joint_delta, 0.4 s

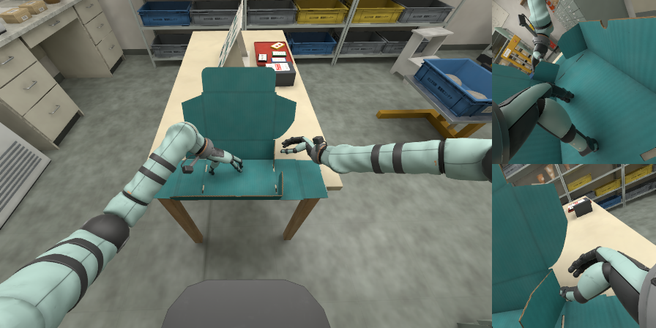R joints 79 59 -104 92 131 19 36, 592 -138 836, 17 88 -44, 93 -28 -22, 28, tips 12 18 104, 18 59 105, 3 59 105. L joints 44 21 -23 82 91 -95 -21, 519 69 793, 2 -3 -100, -14 99 -3, 81, tips 14 7 102, 18 -89 104, 4 -90 105. Torso joints 220. Base. Head 0 45. Camera 150 -1 1334, 59 0 -80, 0 -100 0

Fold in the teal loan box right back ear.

R386570688517275361566518t501490500i500511500m500510500 L515510505515530452536500t502501501i500501500m501508502 B500500500
